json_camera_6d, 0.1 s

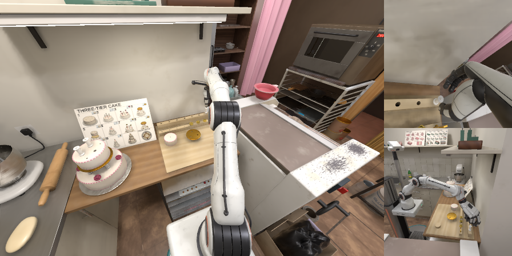R 117 -203 1026, 0 76 66, 15 -65 75, 43, tips 21 34 177, 34 99 177, 9 99 178, -14 57 94, -30 55 85. Base. Camera 1599, 0 -75 -66
{"arm": {"position": [0.117, -0.203, 1.026], "rotation": [-0.988, -0.103, 0.114, 0.153, -0.647, 0.747], "gripper": 0.043, "thumb": [0.021, 0.034, 0.177], "index": [0.034, 0.099, 0.177], "middle": [0.009, 0.099, 0.178], "ring": [-0.014, 0.057, 0.094], "little": [-0.030, 0.055, 0.085]}, "base": [0.000, 0.000, 0.000]}

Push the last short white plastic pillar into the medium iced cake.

{"arm": {"position": [0.121, -0.195, 1.038], "rotation": [-0.987, -0.110, 0.119, 0.162, -0.652, 0.741], "gripper": 0.044, "thumb": [0.021, 0.034, 0.177], "index": [0.034, 0.099, 0.177], "middle": [0.009, 0.098, 0.178], "ring": [-0.014, 0.057, 0.094], "little": [-0.030, 0.055, 0.085]}, "base": [0.000, 0.000, 0.000]}
